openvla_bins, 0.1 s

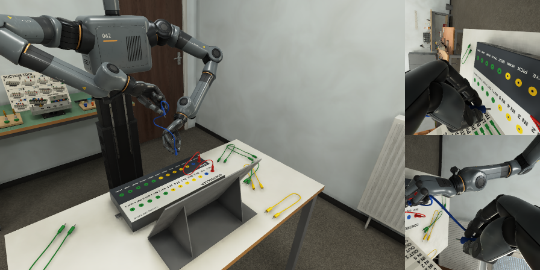R -158 -96 930, 69 72 10, 33 -44 84, 5, tips 17 38 124, 25 59 124, 6 58 125, -14 43 56. L -128 68 1105, 27 95 -17, 92 -20 33, 5, tips 16 -32 124, 24 -52 125, 6 -54 124, -14 -42 56. Base. Camera 763, 2 -89 -46

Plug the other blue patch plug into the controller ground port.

128 135 133 128 128 128 0 128 128 128 128 128 128 128 128 128 128 128 128 130 124 137 131 119 132 0 128 128 128 128 128 128 128 128 128 128 128 128 128 128 128
